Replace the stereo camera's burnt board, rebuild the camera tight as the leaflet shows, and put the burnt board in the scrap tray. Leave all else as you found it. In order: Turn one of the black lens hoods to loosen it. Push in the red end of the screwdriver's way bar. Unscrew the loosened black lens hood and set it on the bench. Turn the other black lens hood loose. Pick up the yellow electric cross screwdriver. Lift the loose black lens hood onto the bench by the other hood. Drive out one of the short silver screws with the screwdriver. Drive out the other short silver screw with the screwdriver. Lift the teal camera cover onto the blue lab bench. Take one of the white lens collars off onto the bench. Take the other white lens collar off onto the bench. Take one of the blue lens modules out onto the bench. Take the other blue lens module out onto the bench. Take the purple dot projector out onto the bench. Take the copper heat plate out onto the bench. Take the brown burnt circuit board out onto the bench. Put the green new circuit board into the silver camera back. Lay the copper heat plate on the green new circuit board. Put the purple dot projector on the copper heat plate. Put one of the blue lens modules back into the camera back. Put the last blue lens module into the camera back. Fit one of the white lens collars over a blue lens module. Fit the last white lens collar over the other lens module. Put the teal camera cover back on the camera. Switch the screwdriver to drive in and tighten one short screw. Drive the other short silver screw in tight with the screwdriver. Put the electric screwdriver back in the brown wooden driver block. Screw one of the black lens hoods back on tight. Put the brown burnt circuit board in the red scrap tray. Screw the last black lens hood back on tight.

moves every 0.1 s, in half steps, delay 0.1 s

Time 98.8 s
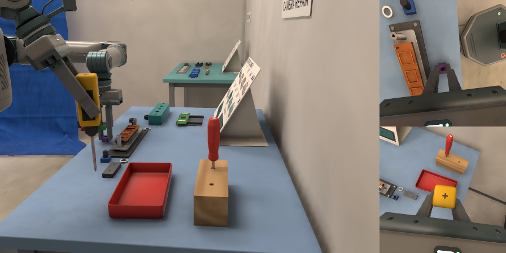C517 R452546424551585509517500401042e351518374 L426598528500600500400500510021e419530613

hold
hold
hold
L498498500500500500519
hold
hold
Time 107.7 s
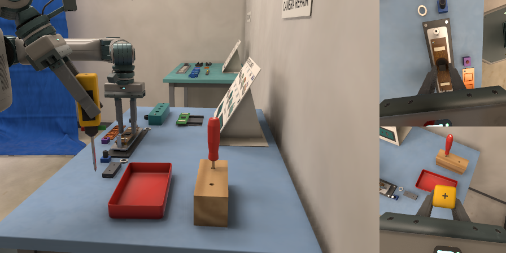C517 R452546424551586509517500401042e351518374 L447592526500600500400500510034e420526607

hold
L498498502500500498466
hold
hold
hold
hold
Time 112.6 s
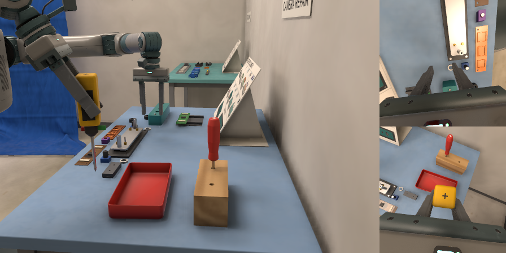C517 R452546424551586509517500401042e351518374 L467583560500600499400500510056e416521628

L583502617
L581510617e496504513
L578524613e499510504
L575538608e503512493
L570546599e506520487
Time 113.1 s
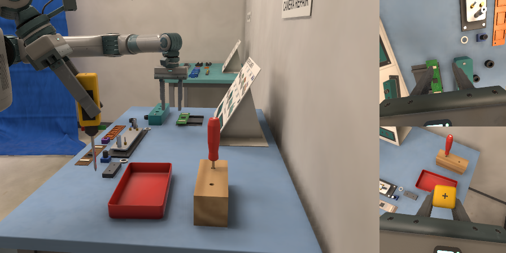C517 R452546424551586509517500401042e351518374 L485587585499600499400499510056e415523633

L556538581e506520480
L539524558
L522510532
L509502515
hold
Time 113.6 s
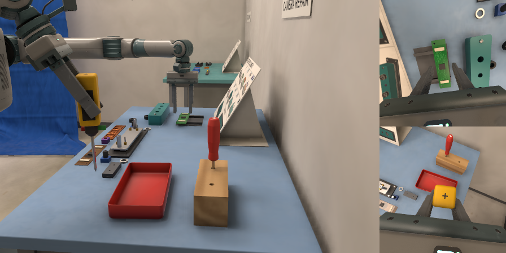C517 R452546424551586509517500401042e351518374 L494592596500600499400500510056e415525631

hold
hold
L499516504
L499532506
L499540504
L498536502
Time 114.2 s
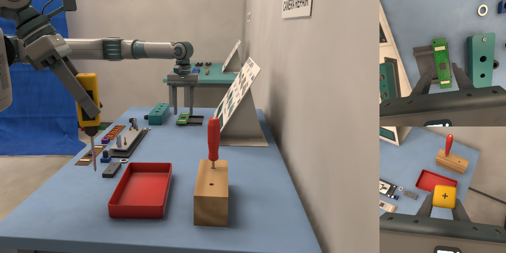C517 R452546424551586509517500401042e351518374 L494595597500600500400500510056e415527631

L498522502
L496510503
hold
hold
hold
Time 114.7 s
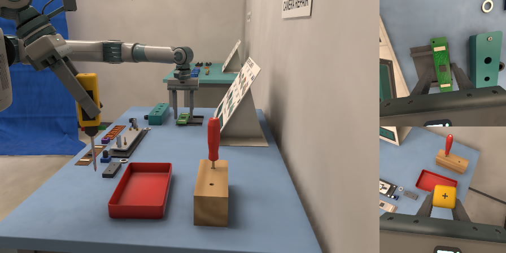C517 R452546424551586509517500401042e351518374 L494599597500600500400500510056e415529631

L498498500500500500460
L498498500500500500460
L498498500500500500460
L496498501500500500490
L496498503500500500490
L496498503500500500490
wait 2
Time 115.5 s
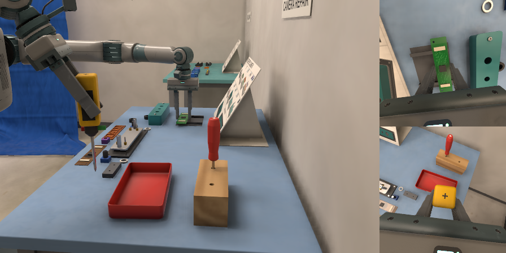C517 R452546424551586509517500401042e351518374 L494599597500600500400500510041e415529631

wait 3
L496480499
L493458493
L481426477
L467404457e498448502
L450406430
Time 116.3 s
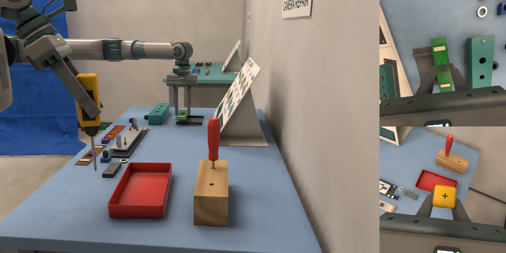C517 R452546424551586509517500401042e351518374 L493592595500600500400500510041e415527631

L436424408
L425454392
L419476385
L414492382
L414498380e512502465
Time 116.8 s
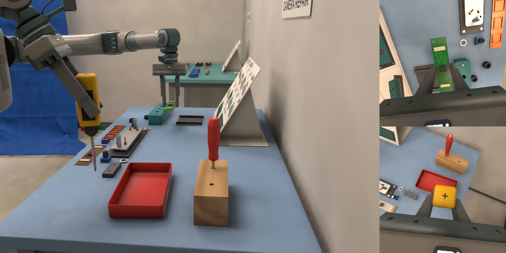C517 R452546424551586509517500401042e351518374 L480580576501600501400501510041e415520632

L414498378e513502459
L416498378e515496448
L414498378
L416500380
L416498380
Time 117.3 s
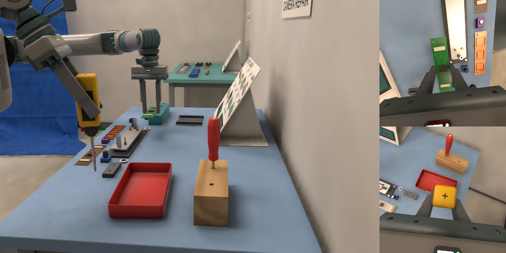C517 R452546424551586509517500401042e351518374 L463581551500600500400500510041e417519624

L416500381
L425512394
L437526412
L456536441
L473536466
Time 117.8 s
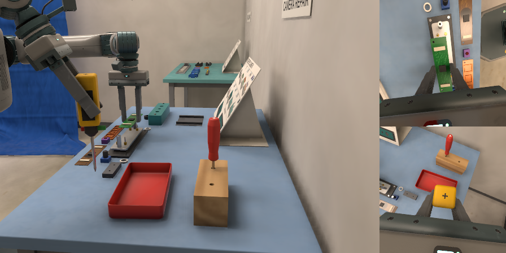C517 R452546424551586509517500401042e351518374 L449583530500600500400500510041e420521611

L487524486
hold
hold
hold
hold
L498504502
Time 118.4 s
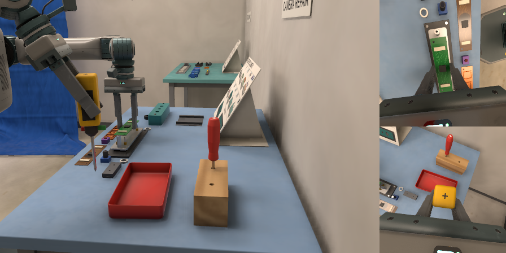C517 R452546424551586509517500401042e351518374 L447587527500600500400500510041e420524608

L498512502
L498524502e500508500
L498532502e500516498
L498530502e500518498
L498524500e500514498
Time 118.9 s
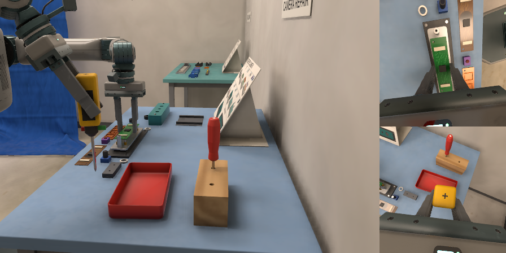C517 R452546424551586509517500401042e351518374 L447592527500600500400500510041e420526608

Le500508498
hold
hold
hold
L498500502500500500515
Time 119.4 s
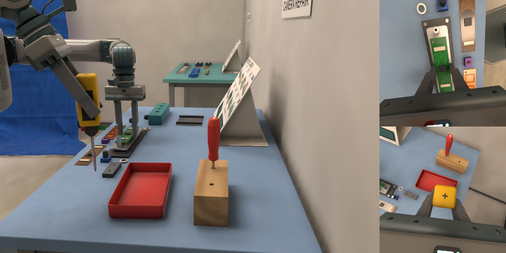C517 R452546424551586509517500401042e351518374 L447594527500600500400500510041e420527608

hold
hold
hold
L496494501
L496480501
L496462503
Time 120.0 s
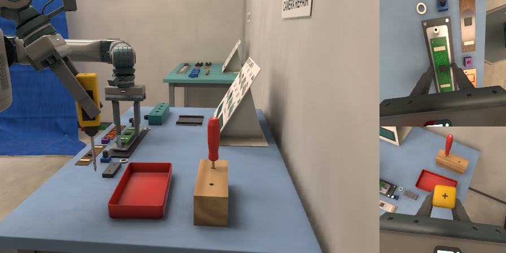C517 R452546424551586509517500401042e351518374 L447594527500600500400500510056e420527608

L492446514
L483438528
L464450556
L446470579
L434494602
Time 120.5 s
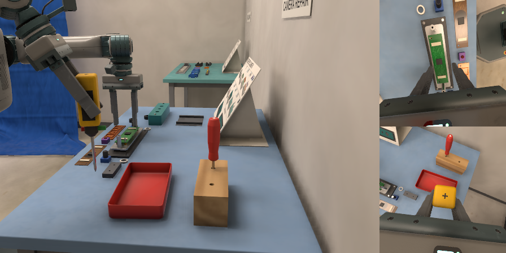C517 R452546424551586509517500401042e351518374 L444584531500600500400500510056e420522612

L429512611
L431536609e468524612
L435554600
L447558577
L461548554
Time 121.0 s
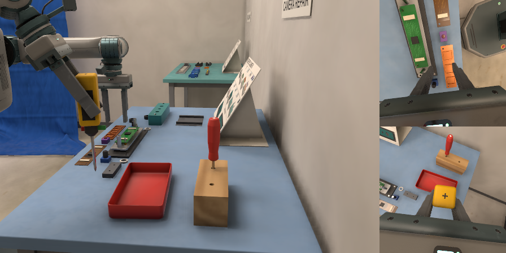C517 R452546424551586509517500401042e351518374 L431590552501600500400501510056e414525634

L479528530
hold
hold
hold
hold
L496514501
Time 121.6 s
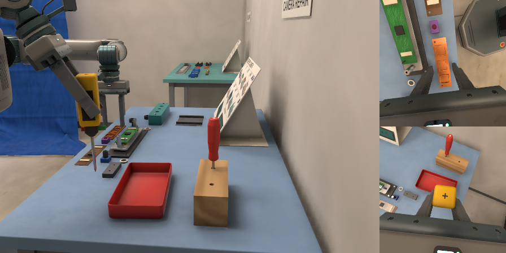C517 R452546424551586509517500401042e351518374 L428595557500600500400500510056e411529641

L496528501
L496536501
L498532502
L498520502
hold
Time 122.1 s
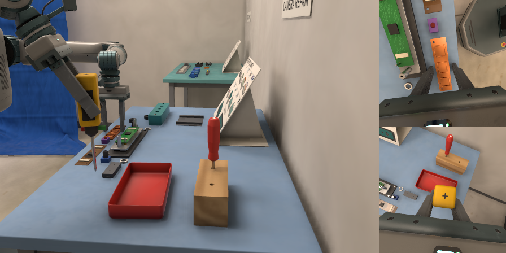C517 R452546424551586509517500401042e351518374 L427600557500600500400500510056e411532641

hold
hold
L498500500500500500460
L498498500500500500460
L498498500500500500460
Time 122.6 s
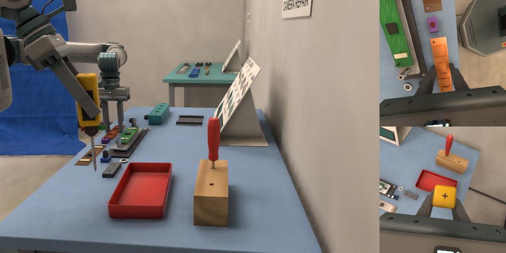C517 R452546424551586509517500401042e351518374 L428601557500600500400500510041e411533641

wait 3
L498482500
L501460496
L512426479
L525402459
L540396433
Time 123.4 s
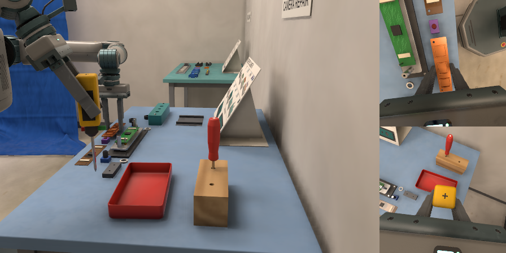C517 R452546424551586509517500401042e351518374 L428596556500600500400500510042e412530639

L553408413e533442404
L564436396e533458386
L569466389e530474378
L564494396
L553516413
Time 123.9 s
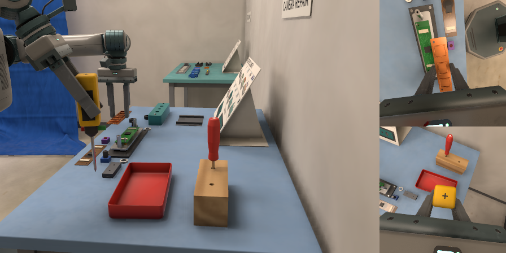C517 R452546424551586509517500401042e351518374 L439581539499600501400499510042e418520621

L536528442
L520530468
L508522488
hold
hold
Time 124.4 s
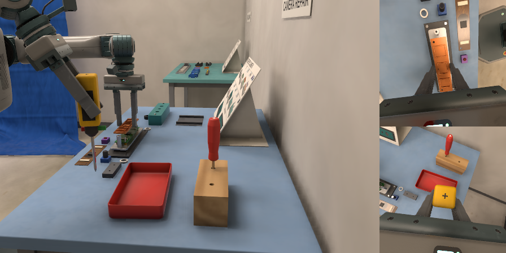C517 R452546424551586509517500401042e351518374 L447585527499600500400499510042e420522608

hold
hold
L498502502
L498508502
L498518500
L498524500
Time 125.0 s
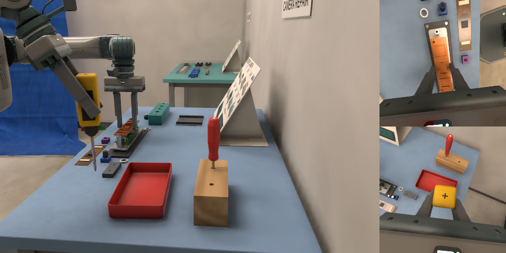C517 R452546424551586509517500401042e351518374 L447587527500600500400500510042e420523608

L498522500
L498516502
hold
hold
hold
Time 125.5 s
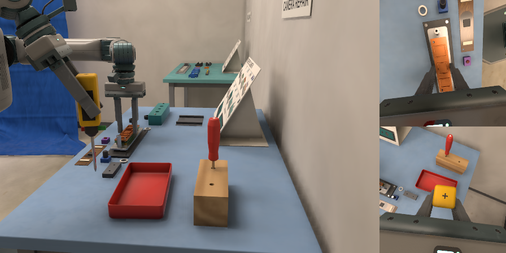C517 R452546424551586509517500401042e351518374 L447591527500600500400500510042e420526607

L498500500500500498514
hold
hold
hold
L496496503
L496484503
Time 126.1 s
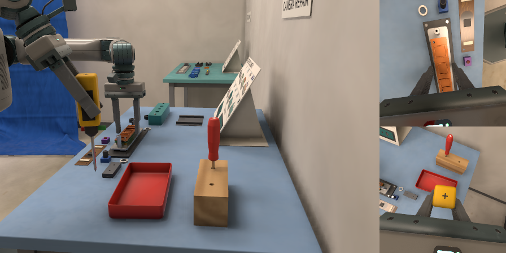C517 R452546424551586509517500401042e351518374 L447591526500600500400500510056e420526607

L496468503
L488450502
L476442504
L449458508e498476513
L424488508500500502484e497490519
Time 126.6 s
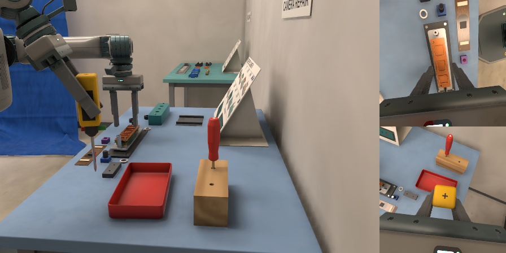C517 R452546424551586509517500401042e351518374 L445584527501600500400501510056e420523608

L408522509
L406546510
L422550509
L444540507
L466524504
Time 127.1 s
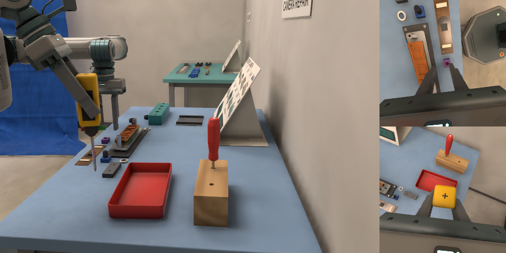C517 R452546424551586509517500401042e351518374 L428590528500600500400500510040e420525613

hold
hold
hold
hold
L498516502
L498534502
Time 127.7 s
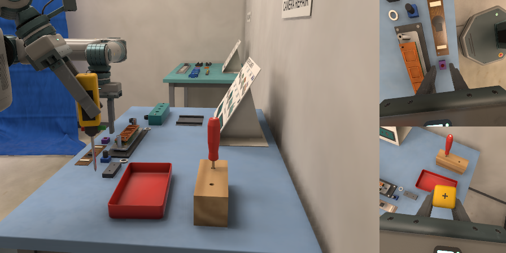C517 R452546424551586509517500401042e351518374 L426592528500600500400500510040e420526613

L498544502
L498540502
L498524502
hold
hold
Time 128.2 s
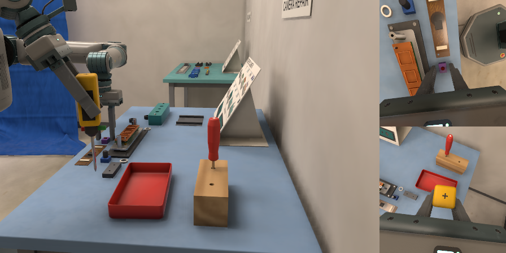C517 R452546424551586509517500401042e351518374 L426599529500600500400500510040e419531613

hold
L498500500500500498460
hold
hold
hold
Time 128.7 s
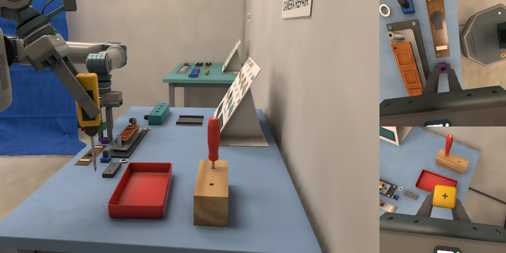C517 R452546424551586509517500401042e351518374 L426599529500600500400500510021e419531613

hold
hold
L500480502
L506462501
L526432499
L552416496
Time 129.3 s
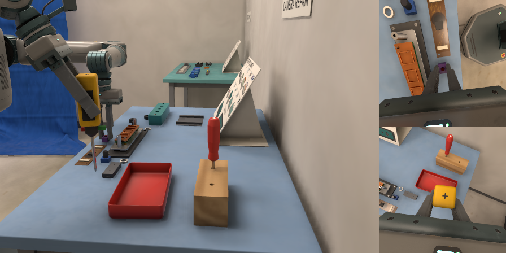C517 R452546424551586509517500401042e351518374 L427596528500600500400500510021e419530613

L582424493
L598450492
L590476493e504480467
L569494497
L538500499
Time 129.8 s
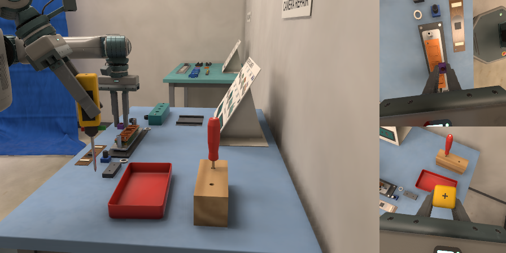C517 R452546424551586509517500401042e351518374 L443586527499600500400499510021e420523609

hold
L504498501
hold
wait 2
L498504502
L498510502
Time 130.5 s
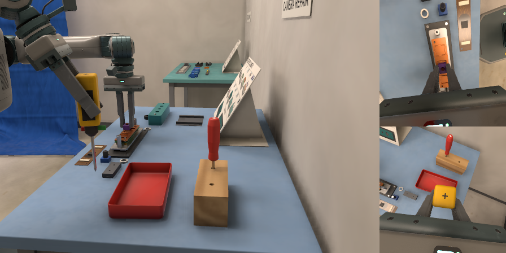C517 R452546424551586509517500401042e351518374 L447586526500600500400500510021e420522607

L498516502
L498516502
hold
hold
hold
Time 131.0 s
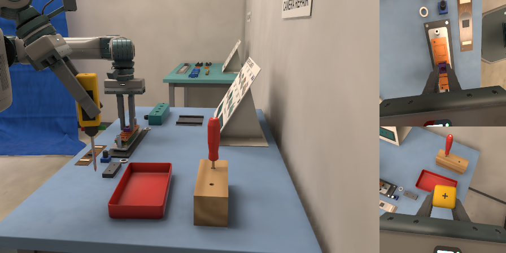C517 R452546424551586509517500401042e351518374 L447589527500600500400500510021e420524608

hold
L498500502498500500519
hold
L498498502
L498496500500500500500
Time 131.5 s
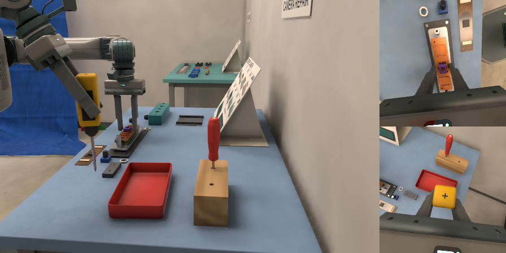C517 R452546424551586509517500401042e351518374 L447589527500600500400500510040e420524608

L498494500
L498478500
L496460501
L494450491
L489452474
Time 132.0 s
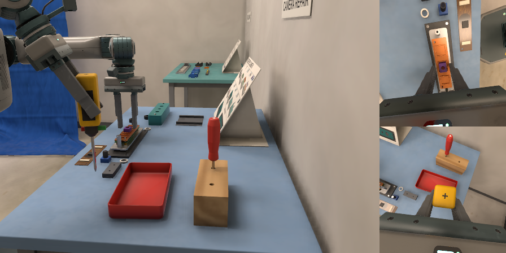C517 R452546424551586509517500401042e351518374 L447586526500600500400500510040e420523608

L483466440
L474482405
L466494376
L461504361e494498363
L461522361e488506362
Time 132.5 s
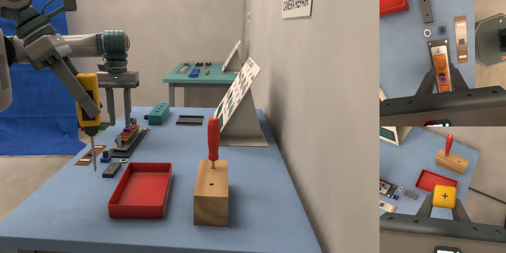C517 R452546424551586509517500401042e351518374 L443581511500600500400500510040e421519595

L463540371
L470542396
L478532425
L488516456
L492506479
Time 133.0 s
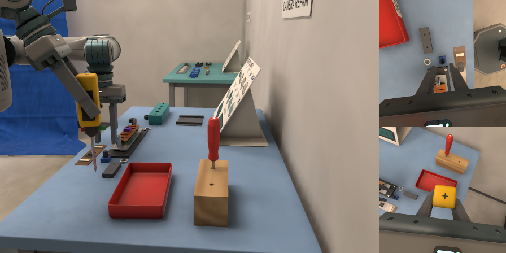C517 R452546424551586509517500401042e351518374 L437588487500600500400500510040e417522570

hold
hold
hold
L498514502
L498530502
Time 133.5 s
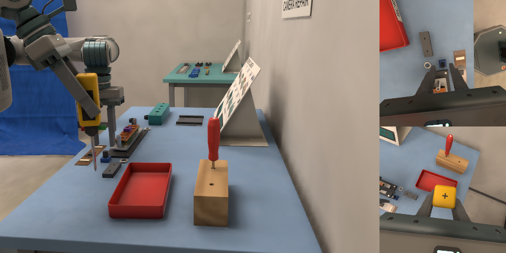C517 R452546424551586509517500401042e351518374 L437588486500600500400500510040e417523570

L498550502
L498556502
L498550502
L496536501
L496520501
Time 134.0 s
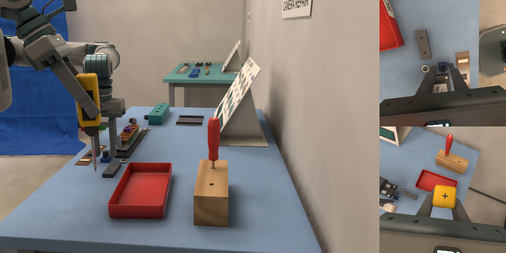C517 R452546424551586509517500401042e351518374 L437598486500600500400500510040e417528570

hold
hold
hold
L498498502500500500460
hold
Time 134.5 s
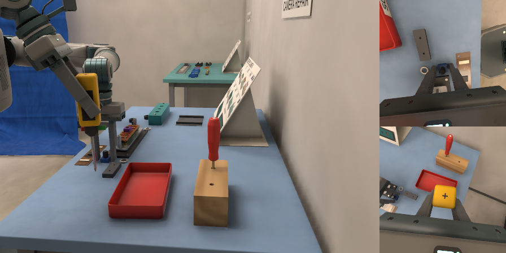C517 R452546424551586509517500401042e351518374 L437600486500600500400500510037e417530570

hold
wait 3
L498480502
L499458506
L504424520e505454515
L510402541e508440531
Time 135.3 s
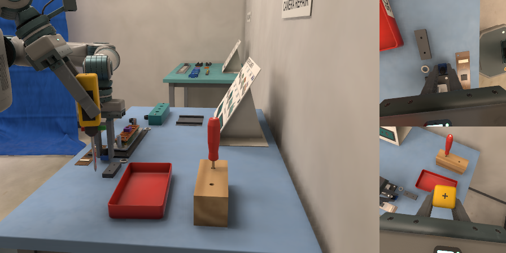C517 R452546424551586509517500401042e351518374 L437596487500600500400500510025e417529570

L520398572e512440563
L527416599e514456585
L534460614e514478595
L534500616e511506600
L529526598e507518582
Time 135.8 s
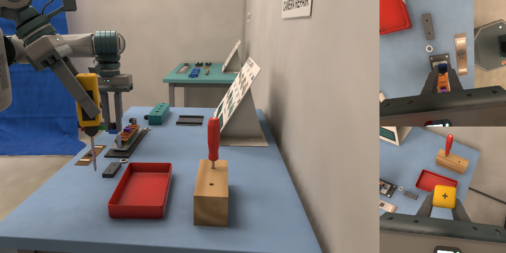C517 R452546424551586509517500401042e351518374 L442581502500600500400501510025e420519583

L520530572
L510520543
hold
hold
hold
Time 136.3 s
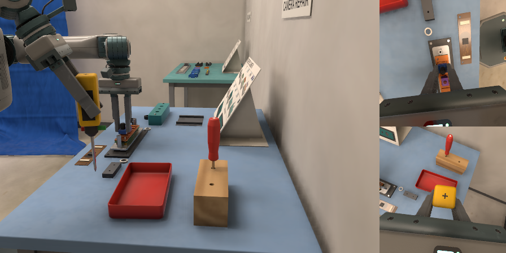C517 R452546424551586509517500401042e351518374 L446586514500600500400500510025e421522595

hold
L496504503
L498512502
L498516502
L498516500
L496510501
